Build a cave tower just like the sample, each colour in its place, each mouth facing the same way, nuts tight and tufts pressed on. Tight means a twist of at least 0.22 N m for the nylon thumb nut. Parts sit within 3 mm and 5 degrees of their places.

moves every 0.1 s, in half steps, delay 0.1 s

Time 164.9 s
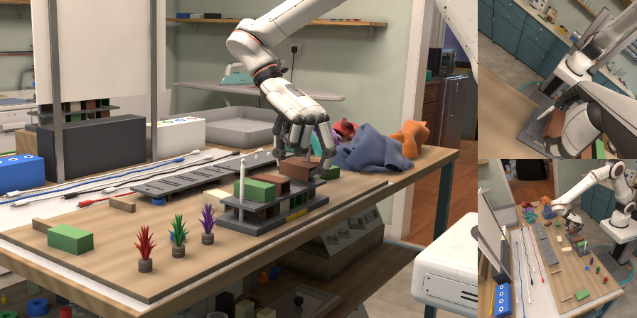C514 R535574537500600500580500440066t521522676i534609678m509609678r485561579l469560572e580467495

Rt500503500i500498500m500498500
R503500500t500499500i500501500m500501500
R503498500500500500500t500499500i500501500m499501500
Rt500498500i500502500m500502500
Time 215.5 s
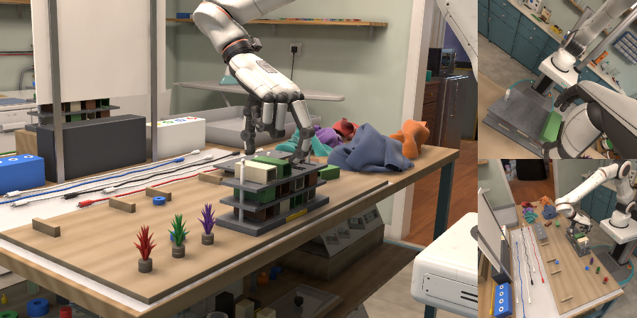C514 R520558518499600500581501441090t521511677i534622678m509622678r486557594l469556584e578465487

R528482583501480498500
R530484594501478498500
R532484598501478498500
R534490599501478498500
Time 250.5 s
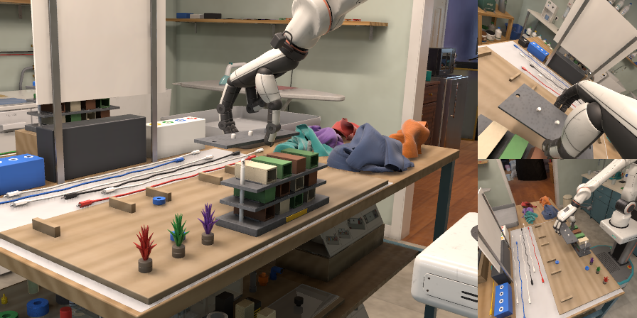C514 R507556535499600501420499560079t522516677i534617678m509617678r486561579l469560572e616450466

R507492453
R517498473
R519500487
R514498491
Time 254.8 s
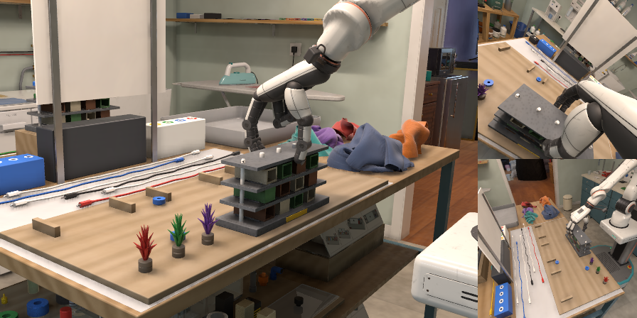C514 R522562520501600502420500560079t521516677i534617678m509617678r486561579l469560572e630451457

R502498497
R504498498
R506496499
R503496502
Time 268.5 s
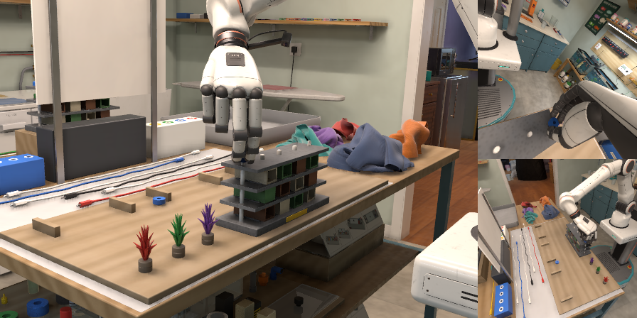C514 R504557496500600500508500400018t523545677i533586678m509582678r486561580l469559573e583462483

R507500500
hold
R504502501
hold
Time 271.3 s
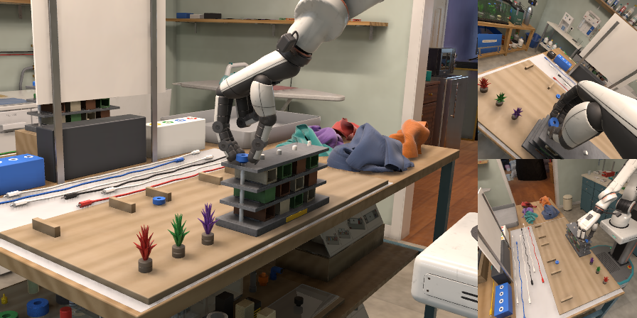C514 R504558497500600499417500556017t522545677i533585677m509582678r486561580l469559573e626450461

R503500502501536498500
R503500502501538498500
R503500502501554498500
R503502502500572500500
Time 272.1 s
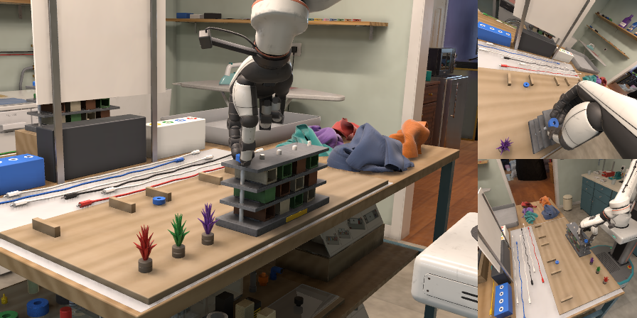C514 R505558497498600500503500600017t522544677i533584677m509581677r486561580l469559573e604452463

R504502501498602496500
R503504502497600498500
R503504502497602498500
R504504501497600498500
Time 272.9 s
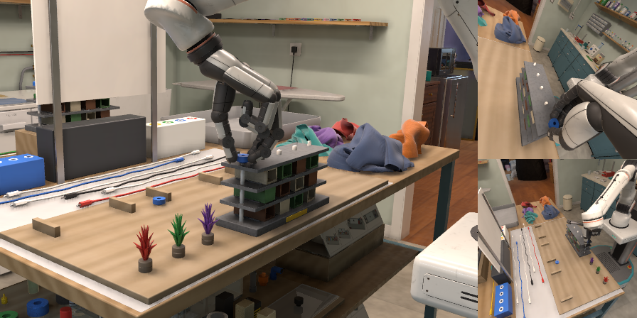C514 R505557497500600502600500498017t520543677i533583677m509580677r486561580l469559573e570467472

R503504502494600501500
R503502502496602502500
R503502502496592502500t502512498i499495499m500496499
R502502504496572502500t501501500i500499500m500499500
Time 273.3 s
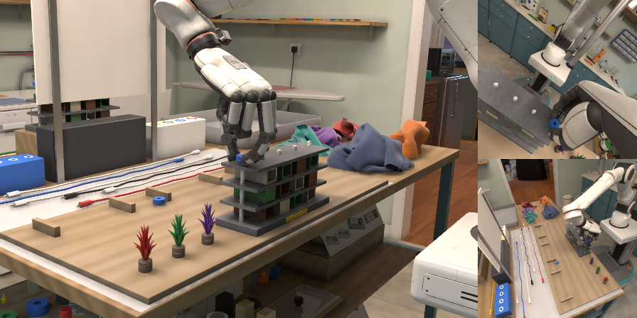C514 R505558496501600501571500430017t519543677i533583677m509581677r486561580l469559573e571468481

R504502505498548503500t501499500i500501500m500501500
R504502505496522505500t501499500i500502500
Rt502499500i500503500m500501500
Rt502498500i500503500m500502500
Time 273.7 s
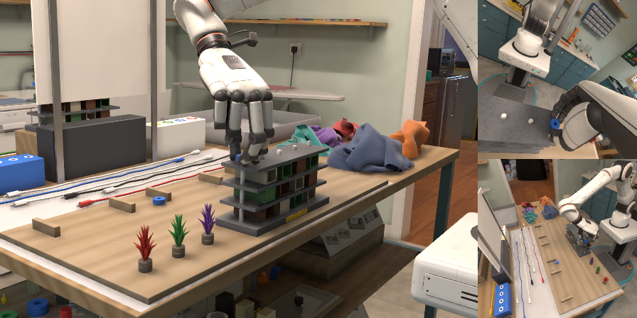C514 R505558496501600500554499416022t518541677i533585677m509583678r486561580l469559573e573467483

R502500501t502494499i500508500m500511499r500499502l500499502
Rt502496499m500513499r500499505l501497507
Rt501500500i501505501m500509500r500498505l500498505
R502498501502494501500m500502501r500498509l502497505
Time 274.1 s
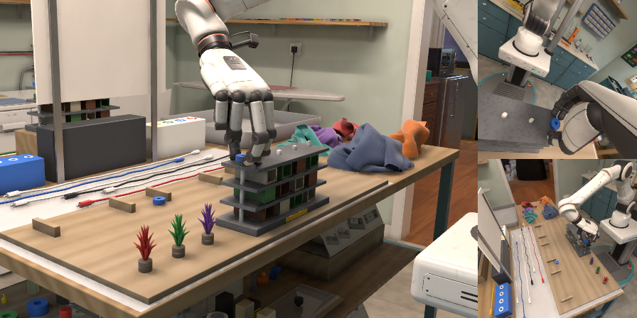C514 R505558497500600500555499416037t521537677i533593677m509596677r486560584l469557578e574467483

R502496501502480501500m500498501l501498504
R503496500500458500500r500499507l501498504
R503496500500430500500i500501500r500500503l501500503
R501498498500410500500r500499502l501501502
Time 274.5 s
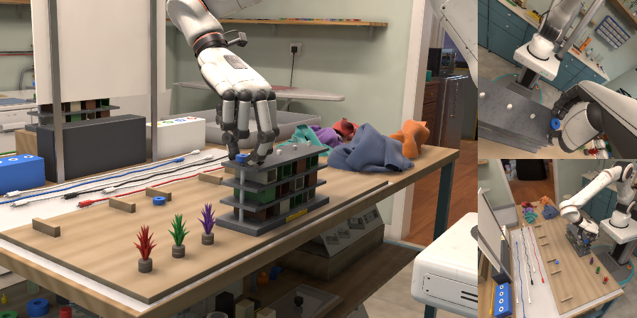C514 R505558497499600500579500438034t521538677i534594678m509594678r486558593l470554583e570468481

R502500497503402500500
R503500500504398498500
R503498500504400498500l500500501
R503498500504398498500
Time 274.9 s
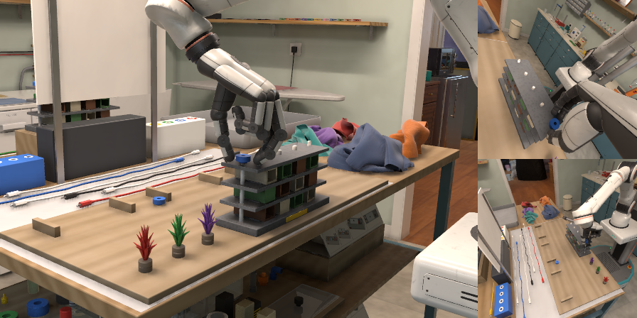C514 R505558497499600499600501510035t521538677i534594678m509594678r486557594l470555584e571466472

R504498501504398498500
R502496501503396500500
R502494501503400500500
R503494500503400500500
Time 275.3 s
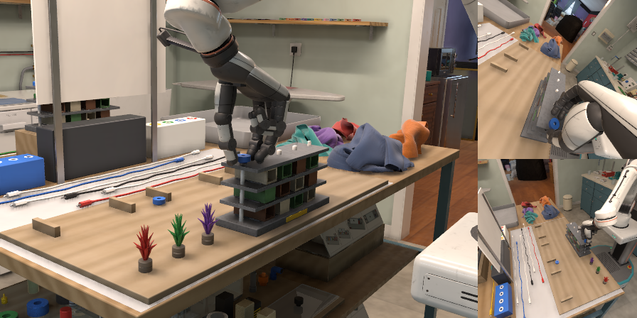C514 R505558497500600499564500577035t521538677i534594678m509594678r486557594l470555585e584458464

R503496500502398501500
R503496500502398501500
R503496500502398501500
R503496500500400503500
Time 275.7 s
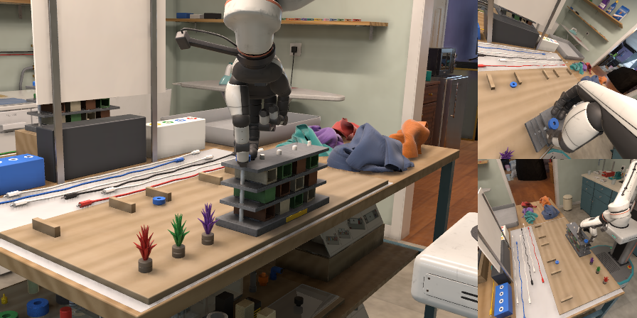C514 R505558497501600500491501600035t521538677i534594678m509594678r486557594l470555585e606451463

R503496500500404503500
R503496502500412503500
R503496502499432504500
R503496502499450504500
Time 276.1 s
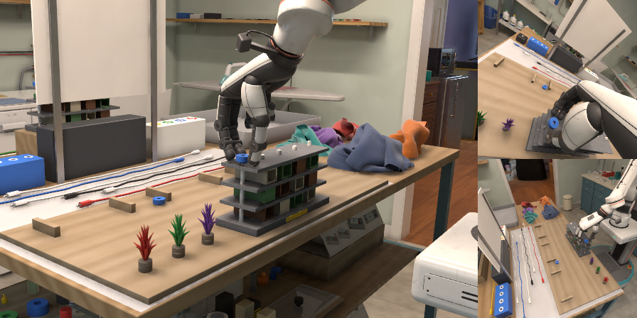C514 R505558497502600500432501574035t521538677i534594678m509594678r486557594l470555585e622450462

R502496501499460504500
R502496501499462504500
R502498501500462503500
R502498501499464502500
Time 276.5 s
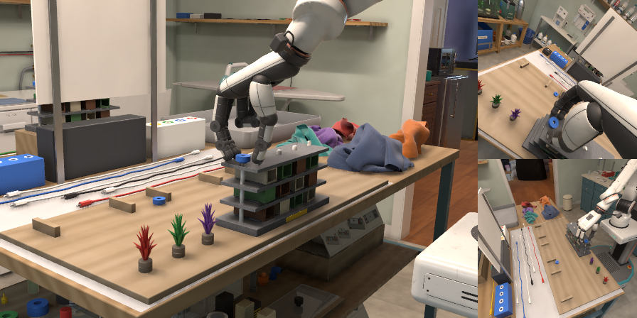C514 R505558497501600500413501549035t521538677i534594678m509594678r486557594l470555585e626450461

R502498501499468502500
R500496503499468502500
R500498503499468502500
R500498503499468502500
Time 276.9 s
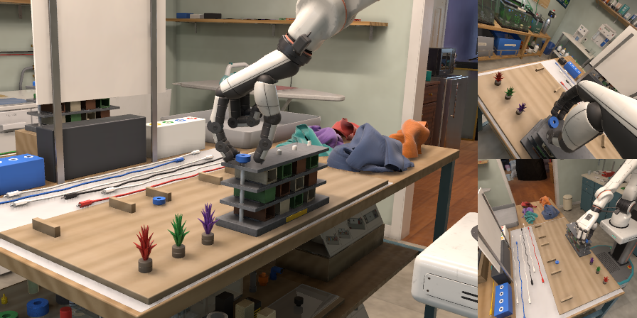C514 R505558497501600501404501526035t521538677i534594678m509594678r486557594l470555585e625450461

R502498501499468502500
R502498501499466502500
R502498501499462502500
R500498503497460500500
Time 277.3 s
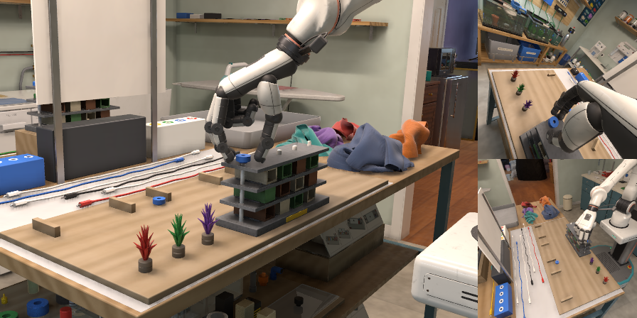C514 R505558497501600501400501499035t521538677i534594678m509594678r486557594l470555585e622450462

R499498502497460500500
R500500500497456500500
R502500501499448502500
R502500501497436500500
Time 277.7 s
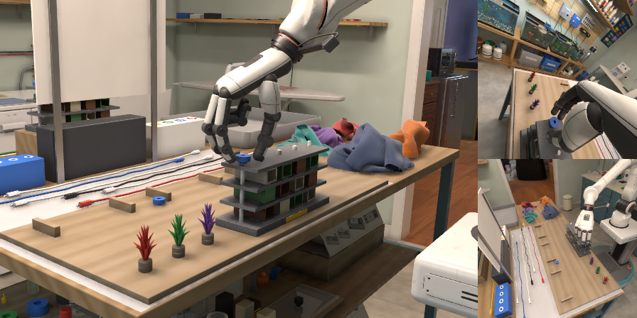C514 R504558497500600501407500464035t521538677i534594678m509594678r486557594l470555585e615450466

R502500501498426499500
R502500501498414499500
R500500500500408497500t500504500i500498500m500497500
R502502501498420496500t500510500i500492500m500492500
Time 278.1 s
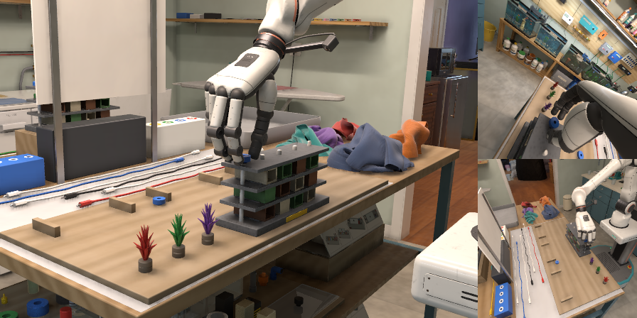C514 R504557497498600502446500416033t521539677i534594678m509593678r486557594l470555585e600454476

R502502501498440496500t500513500i500488500m500488500
R502500501498468496500t500504500i500492500m500493500
Rt500504498i499500499m500499498r500501499l500500499
Rt500513495i499498498m500497497r500500496l501501496
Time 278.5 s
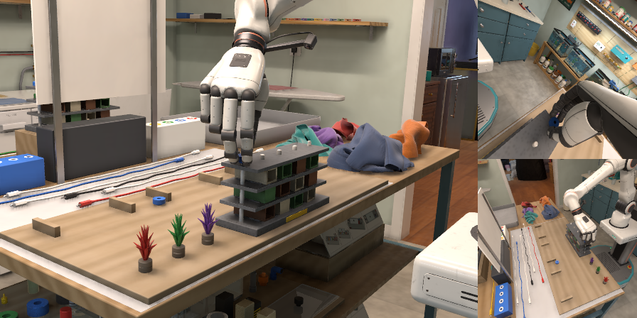C514 R504557497499600500472500404020t522545677i534587678m509587678r486557593l470555585e592457480

Rt501519493i498495497m500494496r500500496
R503498500500502500500i499493498r500500496l501501496
R501496498500516500500t501517495i499492498m500491497r500500496l501501496
R503496500500534500500t500511497i499495499m500494498r500500496
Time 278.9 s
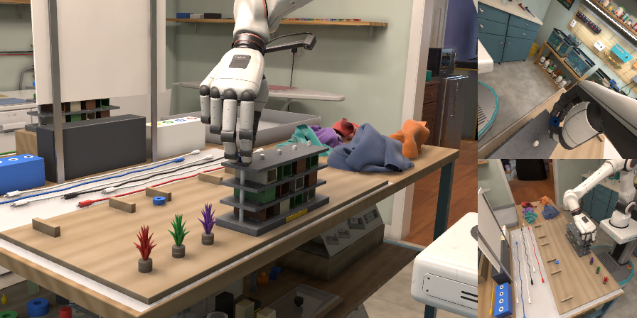C514 R504558497500600500467500406018t522548676i534587678m509587677r486557588l470557579e592457480

R503496500499562502500t500512497i499495499m499493498r500501496l500501497
R503496500500586503500t501515496i499494498m499492497r500501496l500501497
R503496500500592503500t501517495i499493498m499492497r500501496l500501497
R502496501500586503500t501518495m500492497r499501496l500501497
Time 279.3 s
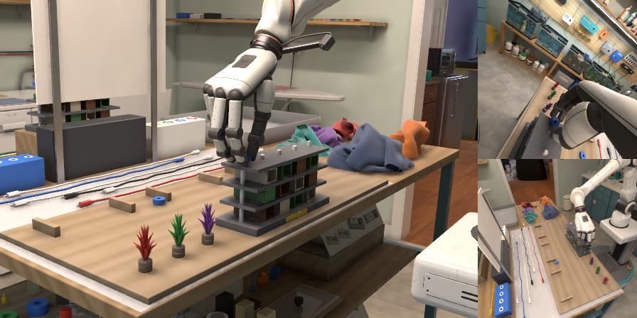C514 R505558497501600499421500438018t521547676i534586678m508587678r486558583l470558575e606452472

R502494501502576504500r499501497
R500494500503560502500r499502498l500501498
R499496502503550502500
R500496503503548502500
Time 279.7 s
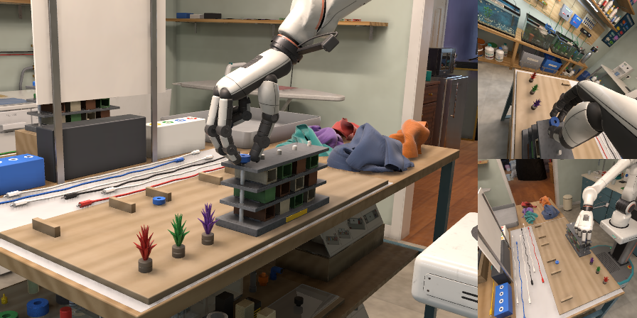C514 R505558497501600499401501483018t521547677i534586678m509587678r486560580l469559572e618450464

R500496503503544502500r500502499
R500496503502538501500
R500496503502534501500
R499496504503532500500
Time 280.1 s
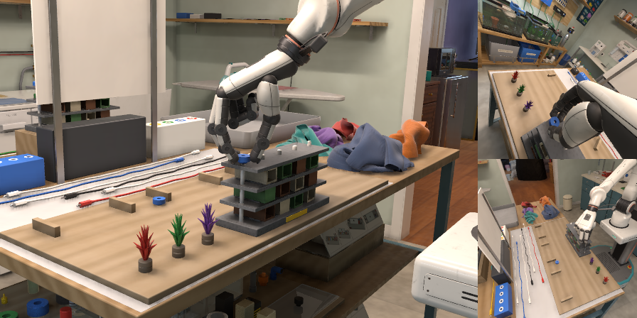C514 R505558497500600499401500514018t521547677i534586678m509587678r486561579l469560572e624450461

R499496504503530500500
R499496504503530500500
R499496504502532501500
R499496504502534501500
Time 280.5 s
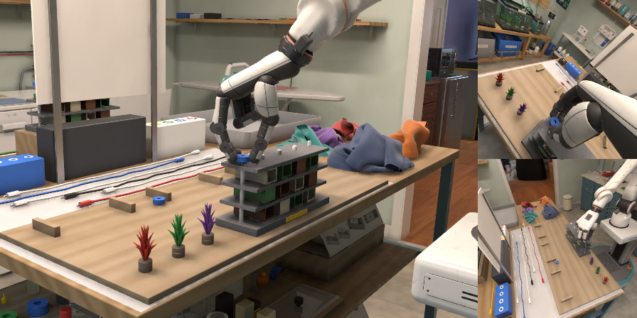C514 R505558497500600499407500538018t521547677i534586678m509587678r486561579l469560572e626450461

R499496504503534500500
R501496506501534498500
R501496506501534498500
R501496506503534500500
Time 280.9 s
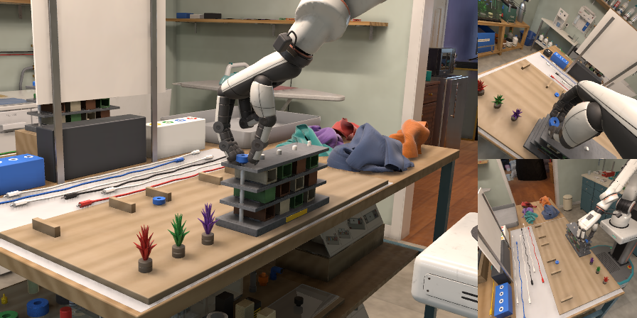C514 R505558496500600498420501560018t521547677i534586678m509586678r486561579l469560572e626450461

R501496506503540500500
R501496506501556498500
R501496506501570498500
R501496506502582497500
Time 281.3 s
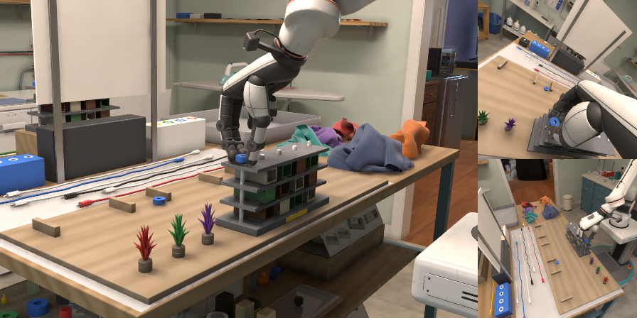C514 R505558496499600499451500587018t520547677i534586678m509586677r486561579l469560572e620450463

R502498507501590496500
R502498507500596497500
R504498505500600497500
R504498505501602496500t503519494
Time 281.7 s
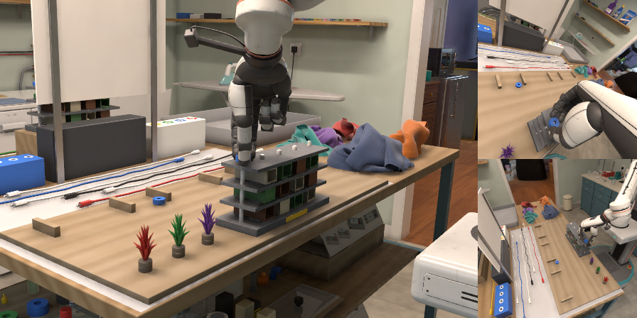C514 R504558497498600500521501598017t520547677i534585677m509585677r486561579l469560572e599453463

R505500504499604494500
R506500505498602496500
R506500505497604498500
R508500503497602498500
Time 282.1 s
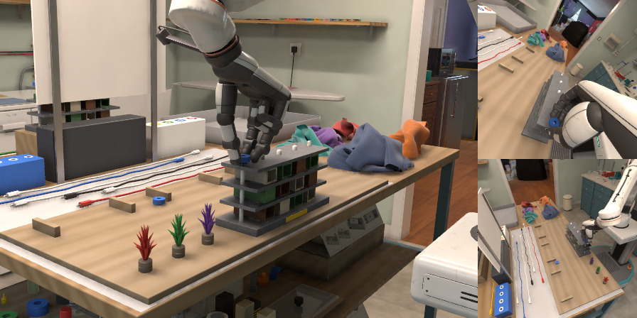C514 R504557497498600501584501554017t520546677i534585677m509585677r486561579l469560572e578461466

R508500503497602498500t505520494
R508500503497602498500
R507500500496602499500
R507500500496600499500
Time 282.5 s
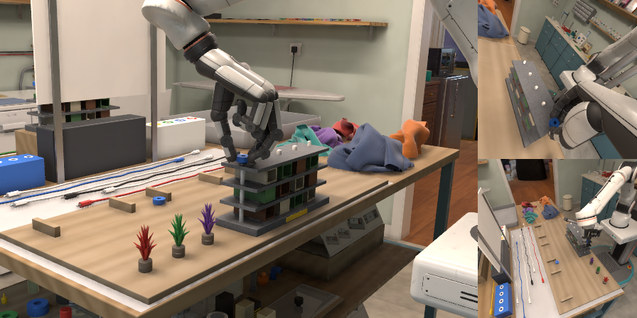C514 R504558497499600502598501480017t519546677i534584677m509585677r486561579l469560572e569468475

R509500502496600499500
R506498502496592502500t503512497i499498499m500497499
R507498500496574502500t501502500i500499500m500499500
R507498500496552502500t501499500i500501500m500501500
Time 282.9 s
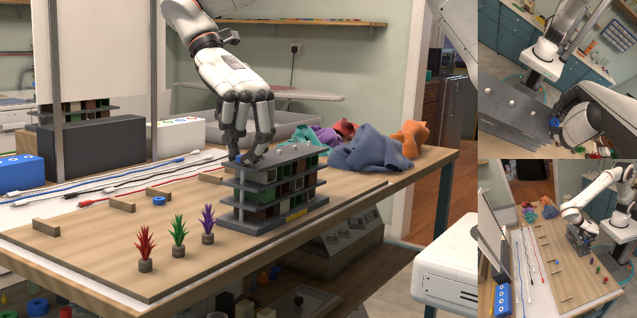C514 R504558497501600501563501423018t518546677i534585677m509585677r486561579l469560572e572468482

R504498501496524502500t501499500i500502500m500501500
Rt502498500i500503500m500502500
Rt501498500i500503500m500502500
R504498501499500502500t501493500i500506501m500507500r500498503l501498503
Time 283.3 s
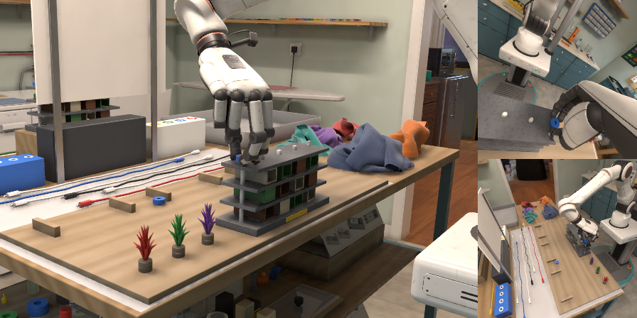C514 R504558497500600500555500416024t520543677i534588677m509588677r486561579l469560572e573467483

Rt501495499r500498505l500498505
R503498500i500504500r500496507l501497508
Rt501500500i500502500r500498508
R503498500500494500500r500500506l500500504
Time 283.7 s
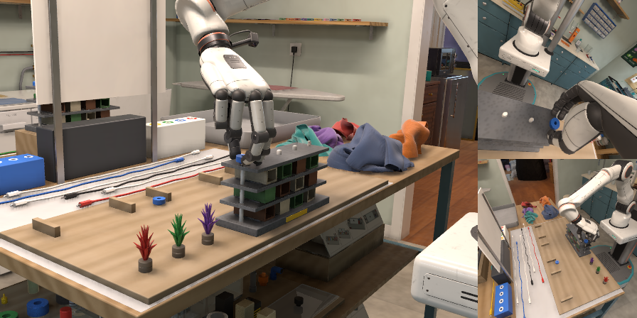C514 R504558497500600500555500416034t520538676i534593678m509594677r486557587l469556580e574467483

R503498500500480500500r500501505l501500502
R504500498500458500500r500500503l501500502
R504500498500430500500r500500503l501500502
R503500500503410500500r500500502l500500502
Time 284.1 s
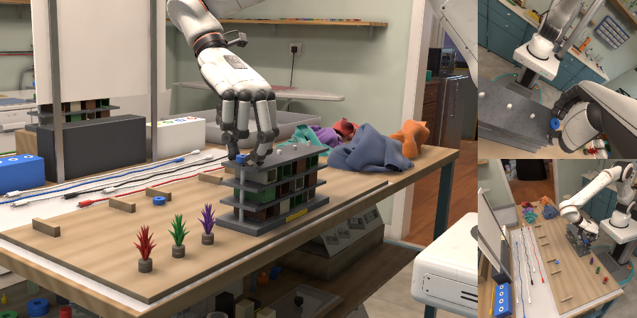C514 R505558497499600499578500438034t521538677i534594678m509594677r486557593l470556583e570468481

R503498500504402498500l500499502
R504500498504400498500
R504498498502398497500
R503496500504398498500
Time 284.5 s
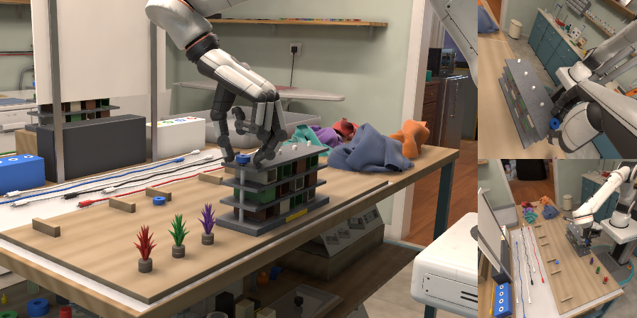C514 R505558497499600499600501510034t521538677i534594678m509594677r486558594l470555585e571466472

R502496501503398500500
R503496500503396500500
R503496502503400500500
R503496502503400500500
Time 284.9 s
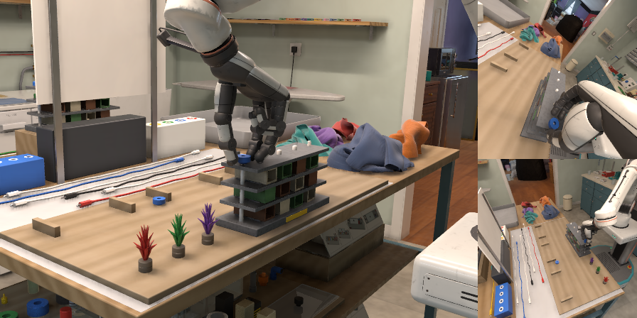C514 R505558497500600499564501577034t521538677i534594678m509594677r486558594l470555585e584458464

R502496501504398501500
R503496500503398502500
R503494500502398501500
R504494501500400503500
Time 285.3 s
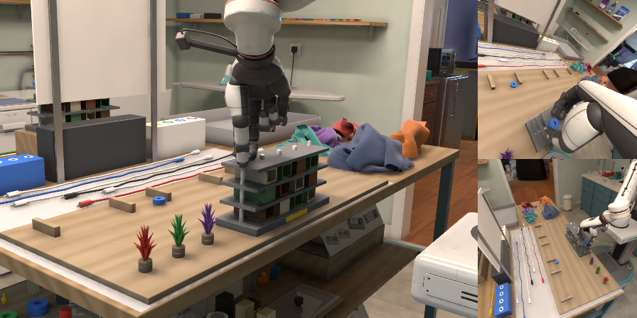C514 R505558497501600500491500600034t521538677i534594678m509594677r486558594l470555585e606451463

R503496500500404503500
R504496501500410503500
R503496502500430503500
R503496502499452504500
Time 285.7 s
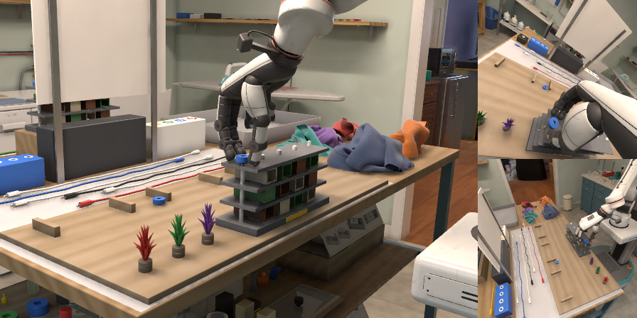C514 R505558497502600500432501574034t521538677i534594678m509594677r486558594l470555585e622450462

R502498501499460504500
R502496501500462503500
R503498502499462502500
R502498501499464502500
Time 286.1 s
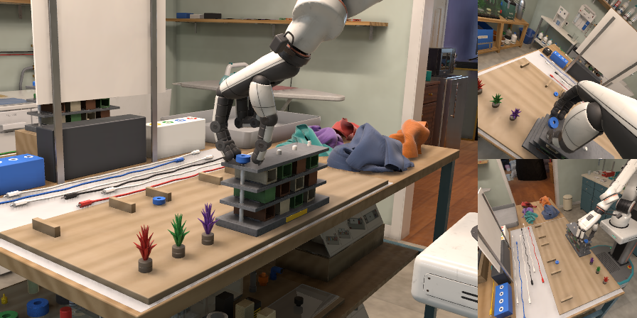C514 R505558497501600500413501550034t521538677i534594678m509594677r486558594l470555585e626450461

R500498503500466503500
R500498503499468502500
R503498502499470502500
R502498501499470502500
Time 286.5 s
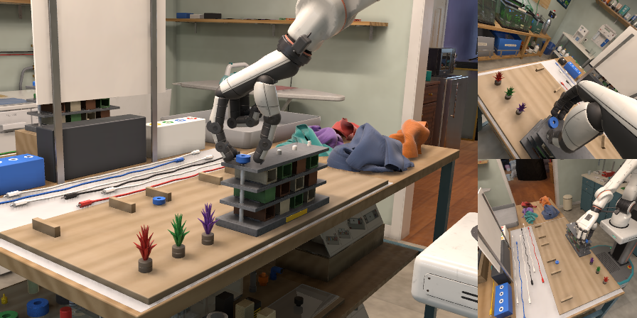C514 R505558497501600501403501526034t521538677i534594678m509594677r486558594l470555585e626450461

R502498501499468502500
R502498501497466500500
R502500501497462500500
R500500500499458502500
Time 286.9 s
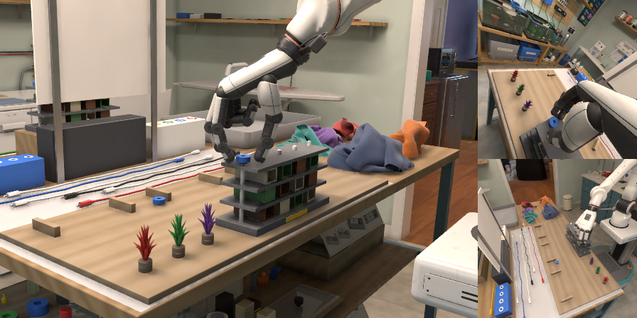C514 R505558497501600501400501499034t521538677i534594678m509594677r486558594l470555585e622450462

R500498500499458502500
R502498501497458500500
R500498503498448499500
R502500501498434499500
